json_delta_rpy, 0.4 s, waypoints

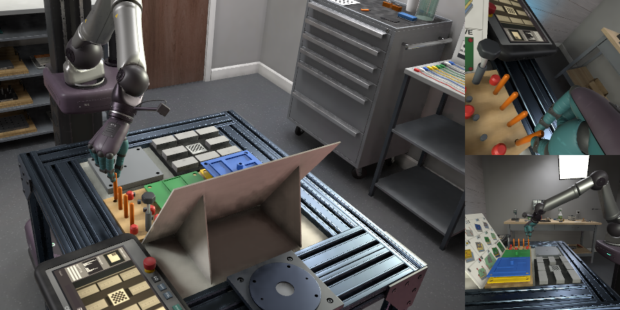R 650 -118 941, 1 0 -100, 58 -81 1, 0, tips 15 36 124, 16 55 126, 6 45 63, -10 42 56, -22 42 51. Base. Camera 1597 -443 1643, -69 49 -53, 53 84 9

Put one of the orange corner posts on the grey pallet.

{"arm": {"position": {"x": -19.3, "y": 15.8, "z": 22.0}, "rotation": {"roll": 0.0, "pitch": 0.1, "yaw": 3.2}, "thumb": {"thumb_x": 3.0, "thumb_y": 17.9, "thumb_z": -6.2}, "index": {"index_x": 2.7, "index_y": -16.1, "index_z": -6.9}, "middle": {"middle_x": 0.0, "middle_y": 0.0, "middle_z": -0.2}, "ring": {"ring_x": -0.4, "ring_y": 0.3, "ring_z": -0.3}, "little": {"little_x": 0.3, "little_y": 0.2, "little_z": -0.3}}, "base": {"forward": 0.0, "left": -0.1, "turn_left": 0.0}}
